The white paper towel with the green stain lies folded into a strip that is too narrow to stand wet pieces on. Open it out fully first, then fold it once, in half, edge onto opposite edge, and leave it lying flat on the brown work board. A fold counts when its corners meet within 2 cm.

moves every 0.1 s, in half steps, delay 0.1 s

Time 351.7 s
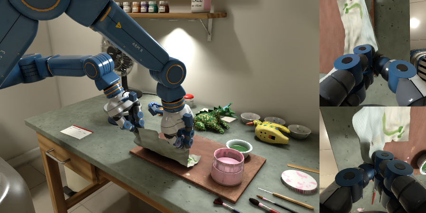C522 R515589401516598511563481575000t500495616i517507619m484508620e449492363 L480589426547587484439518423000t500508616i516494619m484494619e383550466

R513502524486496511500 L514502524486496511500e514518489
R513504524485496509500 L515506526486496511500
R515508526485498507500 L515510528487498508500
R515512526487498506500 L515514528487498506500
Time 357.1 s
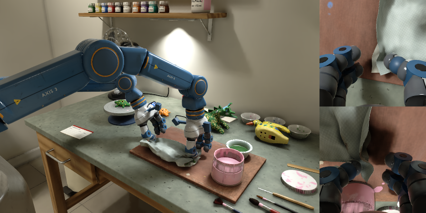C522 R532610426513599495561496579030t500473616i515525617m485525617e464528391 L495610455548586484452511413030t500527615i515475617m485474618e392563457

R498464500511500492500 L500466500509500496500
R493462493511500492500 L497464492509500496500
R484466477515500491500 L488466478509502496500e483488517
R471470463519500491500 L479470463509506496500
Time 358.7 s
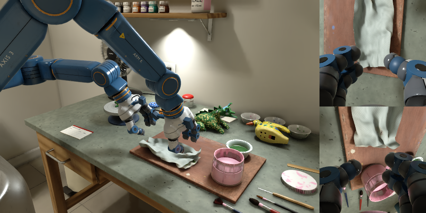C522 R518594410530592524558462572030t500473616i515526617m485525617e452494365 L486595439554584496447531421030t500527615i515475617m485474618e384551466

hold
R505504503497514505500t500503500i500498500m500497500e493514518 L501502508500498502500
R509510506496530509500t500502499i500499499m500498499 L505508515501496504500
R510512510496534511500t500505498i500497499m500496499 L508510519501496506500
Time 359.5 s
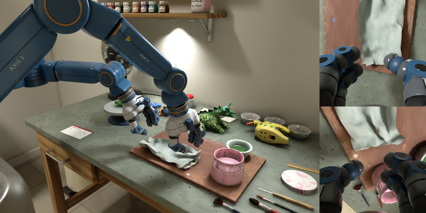C522 R521598413525596510582474550024t500477615i515524617m485522617e452500376 L488598444550586499449529419030t500527615i515475617m485474618e386553464

R510512508496534511500t500501500i500498500m500498500 L506510519503496504500
R509512506494534511500t500498501i500500501m500502501 L506510519503496504500
R508512509494534511500 L508510519501496504500
R508512509496534511500 L508508521501496504500
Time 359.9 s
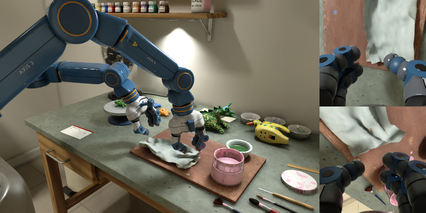C522 R523600415518598500594482528022t500477615i515522617m485521617e453506384 L490600449547588501450528418030t500527615i515475617m485474618e388553462

R510512508496532511500 L508508519501496506500
R509512506496532511500 L506510519501494506500
R509512506496534509500 L506512519501494504500
R510512508494534509500 L508510519501496504500
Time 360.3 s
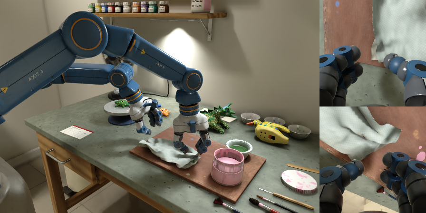C522 R525603416509599493600491504023t500476615i515523618m485523617e456515390 L491602453544590503452526416030t500527615i515475617m485474618e390554460

R510512508496530511500 L508508519501496504500
R507508505497518507500 L504504511
hold
L498498500
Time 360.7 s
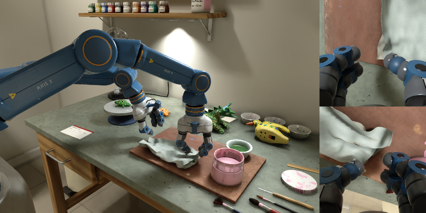C522 R527605418502599489599497486024t500476615i515523618m485523617e460525393 L493604456542591504453525415030t500527615i515475617m485474618e393554457

hold
hold
hold
R499506496501504504500 L500504500
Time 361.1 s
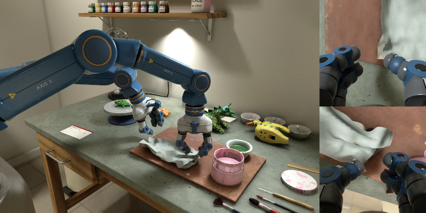C522 R527605418502599489599497486024t500476615i515523618m485523617e460525393 L493604457542591504453526415030t500527615i515475617m485474618e393554457

R501516494502508510500 L500508500
R501522496502508512500 L500512500
R500520498504506509500e509520496 L500512500e502514500
R500516500503500504500e508518501 L500512502
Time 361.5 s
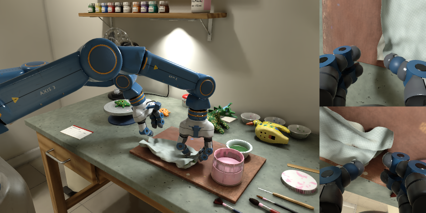C522 R527609417495599490598503481024t500476615i515523618m485523617e463529392 L493606457542591505453526415030t500527615i515475617m485474618e393555457

R500514502500494498500 L501514504
R498514502497492496500 L500518502
R498510502499492494500 L501514504
R496512503501494494500 L501514504
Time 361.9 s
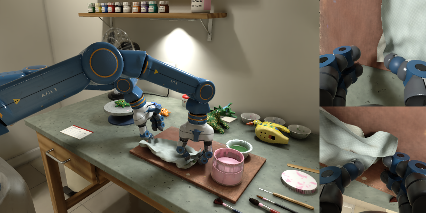C522 R527612418496599490599502485024t500476615i515523618m485523617e463532393 L493610457542591504453526415030t500527615i515475617m485474618e393558457

R498510502499496494500 L503514504
R500510500499498494500 L503516504
R500510498499498496500 L503514504
R500506500 L500508502
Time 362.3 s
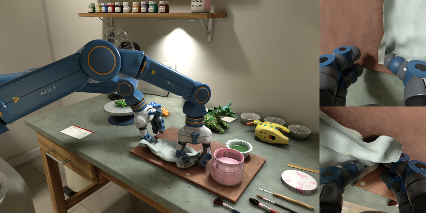C522 R527615418501599489599498488023t500476615i515522617m485523617e462530394 L494613459542591504453525415030t500527615i515475617m485474618e394560456

Lt500500501
R500504498
Rt500499501
Lt500501501
hold
R500504498500498500500t500497501i500503500m500502500
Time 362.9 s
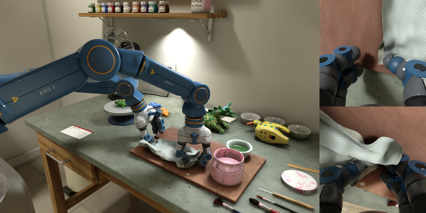C522 R527615418501599490599498488023t500476616i515522617m485523617e462530394 L494613459542591504453525415029t500526616i515475617m485474618e394561456

R500504498500490500500t500496501i500502500 Lt500502501
R499504496500484500500t500495501i500503500m500502500
R497504494500480500500t500494501i500503500m500503500
R497504492498480500500t500494501
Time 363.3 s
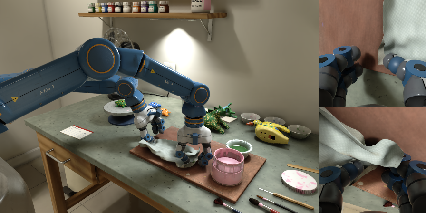C522 R527615418502599490600497497027t500475616i515524617m485524617e462529394 L494613459542591504453525415029t500526616i515475617m485474618e394560456

R497504492498480500500t500492501i500503500m500504500 Lt500502501
R497504494500482500500t500492501m500502500
R497506494500484500500t500490500i500504500m500504500 Lt500503501
R497506494500484500500i500503500
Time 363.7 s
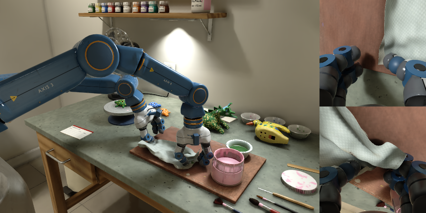C522 R526615417504599490599497511034t500470616i515527617m485527617e461527393 L494613459542591504453525415029t500526616i515475617m485474618e394560456

R497506492498484500500t500490500i500505500m500505500
R497504492498486500500t500491501
hold
hold
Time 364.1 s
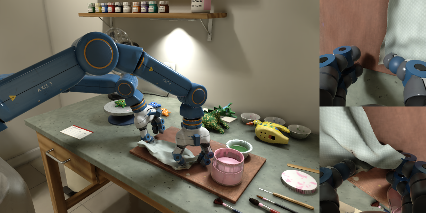C522 R526615416505599490598498521045t500463615i515531617m485531617e461526392 L494613459542591504453525415030t500527616i515475617m485474618e394560456

Rt500499500i500498499m500498499
Rt500505500i500495499m500495499
R498504498500498500500t500506499i500494499m500494499
R497504496500494500500t500505499i500497499m500497499
R499504496500490500500t500500501i500504500m500504500
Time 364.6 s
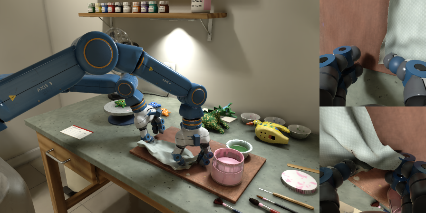C522 R526615416504599490598498522040t500466615i515528617m485528617e461525392 L494613459542591504453525415030t500527616i515475617m485474618e394560456

R501504496500488500500t500496501i500508501m500508501
R501504494500488500500t500497501i500507501m500507501 Lt500503501
R499504492500488500500t500493501i500508501m500508501
R497504492500488500500t500494501i500504500m500503500
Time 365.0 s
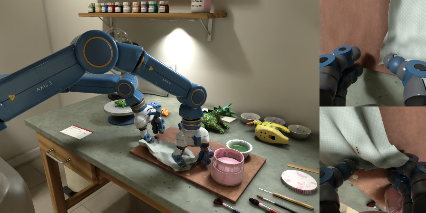C522 R526615415505599491595498530045t500466615i515534617m485534617e461524391 L494613459542591504453525415030t500527616i515475617m485474618e394560456

R497504492500490498500t500490501i500507500m500506500
R499504492500490498500t500490501i500507500
Rt500490501i500504500
R499506496t500491500i500501500
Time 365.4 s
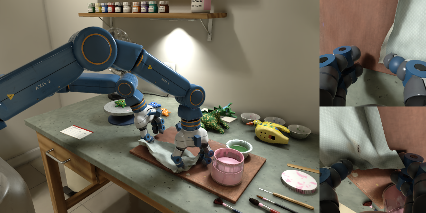C522 R525615414506599492593497537057t500460616i515540617m485539617e461522390 L494613459542591504453525415030t500527616i515475617m485474618e394560456

Rt500493500
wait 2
Rt500497501
R498504498500498498500t500498501
R498500500504496487500t500499501
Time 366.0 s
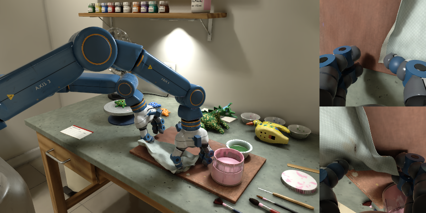C522 R525615414506599492593498538062t500455616i515540617m485540617e461523390 L494613459542591504453525415030t500527616i515475617m485474618e394560456

R500498502510494478500t500500501
R503498504509492482500 Lt500504500
R508500509504492489500t500502500
R510502510503492491500t500503500
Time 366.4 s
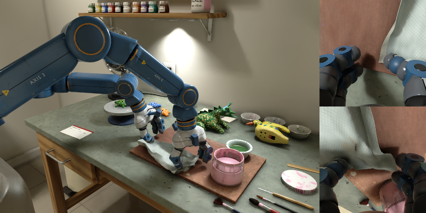C522 R525613415516599497590486541064t500454616i515540617m485540617e458517389 L494613459542591504454526415030t500527616i515475617m485474618e394561456

R512504512504492491500t500505500 Lt500503501
R512502512505492493500t500506500
R514504512505492493500t500507499
R512504512503492493500t500502499i500499500m500499500 Lt500502502
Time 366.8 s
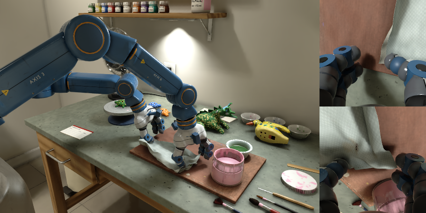C522 R527613417521598500587482546063t500455616i515540617m485540617e458516389 L494613459542591504454526415031t500528615i515475617m485474618e394561456

R512504512503492493500t500504499i500496499m500496499
R510502512503492495500t500506499i500493499m500492499
R510502510504494497500i500493499
R510498508501494496500
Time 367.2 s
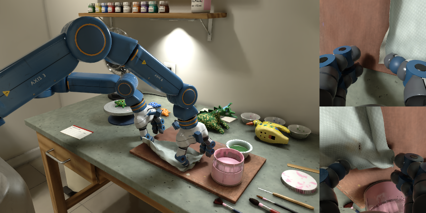C522 R529613419524597503583478551057t500458615i515538617m485537617e459517389 L494613459542591504453525415030t500527616i515475617m485474618e394560456

R505490507501492496500m500497500
R501478504503490495500i500498500 Lt500502501
R495468497503490495500t500500501i500499501
R487462486505488495500t500496501i500507501m500508501
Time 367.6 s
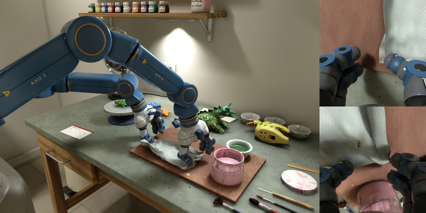C522 R530610421526596506579475556047t500463615i515533616m485533616e458516387 L494613459542591504453525415030t500527616i515475617m485474618e394560456

R482460477507486495500m500508501
R476462470509484494500
R474462468509484492500
R474462468507484493500
